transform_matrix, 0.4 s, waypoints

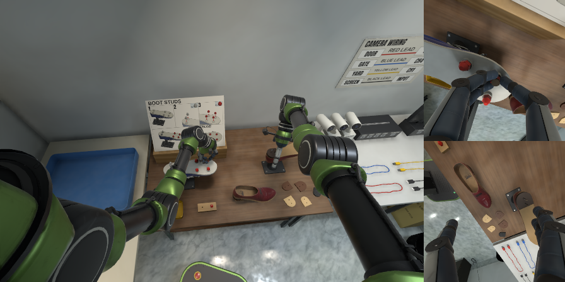R 674 -116 1088, 0 0 -100, 100 0 0, 126, tips 0 -75 146, 12 74 147, -12 74 147. L 622 200 962, -4 4 -100, 62 -78 -5, 5, tips 0 17 144, 12 -2 144, -12 -7 146. Base. Camera 110 21 1841, 58 17 -80, 28 -96 0
right matrix: 0.000 1.000 -0.005 0.674 1.000 0.000 0.000 -0.116 0.000 -0.005 -1.000 1.088; gripper: 0.126; thumb: 0.000 -0.075 0.146; index: 0.012 0.074 0.147; middle: -0.012 0.074 0.147
left matrix: 0.784 0.619 -0.037 0.622 0.621 -0.783 0.037 0.200 -0.006 -0.052 -0.999 0.962; gripper: 0.005; thumb: 0.000 0.017 0.144; index: 0.012 -0.002 0.144; middle: -0.012 -0.007 0.146
base: 0.000 0.000 0.000

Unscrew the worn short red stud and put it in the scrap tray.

right matrix: 0.000 1.000 -0.003 0.674 1.000 0.000 -0.001 -0.116 -0.001 -0.003 -1.000 1.089
left matrix: 0.553 0.833 -0.020 0.620 0.833 -0.552 0.011 0.198 -0.001 -0.023 -1.000 0.963; gripper: 0.000; thumb: 0.000 0.007 0.140; index: 0.012 -0.004 0.144; middle: -0.012 0.005 0.141
base: 0.000 0.000 0.001
